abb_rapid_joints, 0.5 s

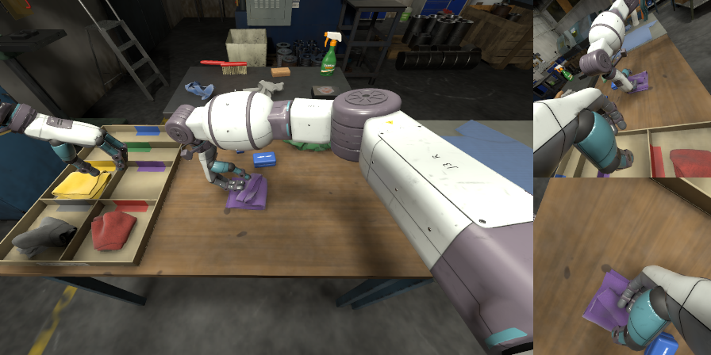R joints 105 1 -100 77 79 -103 -8, 635 85 870, -9 -88 -47, 4 46 -88, 36, tips 21 30 153, 30 86 154, 6 86 154. L joints 92 86 -71 107 116 -61 -53, 585 451 995, 0 0 -100, -41 91 0, 41, tips 21 -27 154, 30 -89 155, 6 -89 155. Torso joints 457. Base. Head 0 50. Camera 204 0 1410, 64 0 -77, 0 -100 0
T_ROB_R: MoveAbsJ [105.4,1.4,-99.5,76.6,79.1,-103.3,-7.5], vmax, fine, tool0;
T_ROB_R: g_MoveTo 36.1;
T_ROB_R: Set_thumb [21.1,29.8,153.2];
T_ROB_R: Set_index [30.1,86.3,154.4];
T_ROB_R: Set_middle [6.0,86.4,154.3];
T_ROB_L: MoveAbsJ [92.2,86.4,-70.9,107.3,116.1,-61.5,-53.1], vmax, fine, tool0;
T_ROB_L: g_MoveTo 41.0;
T_ROB_L: Set_thumb [21.3,-27.3,153.6];
T_ROB_L: Set_index [30.0,-88.7,154.5];
T_ROB_L: Set_middle [5.8,-88.8,154.7];
Set_torso [457.4];
Set_base [0.0,0.0,0.0];
Set_head [0.1,50.4];

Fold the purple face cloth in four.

T_ROB_R: MoveAbsJ [106.0,9.6,-92.0,85.4,80.7,-96.3,0.3], vmax, fine, tool0;
T_ROB_R: g_MoveTo 45.6;
T_ROB_R: Set_thumb [20.9,25.4,153.1];
T_ROB_R: Set_index [30.2,90.1,154.4];
T_ROB_R: Set_middle [6.0,90.1,154.4];
T_ROB_L: MoveAbsJ [92.2,86.4,-70.8,107.3,116.1,-61.5,-53.2], vmax, fine, tool0;
T_ROB_L: Set_thumb [21.4,-27.1,153.6];
T_ROB_L: Set_index [30.0,-88.4,154.5];
T_ROB_L: Set_middle [5.8,-88.4,154.6];
Set_base [0.1,0.0,0.0];
Set_head [-0.1,50.3];
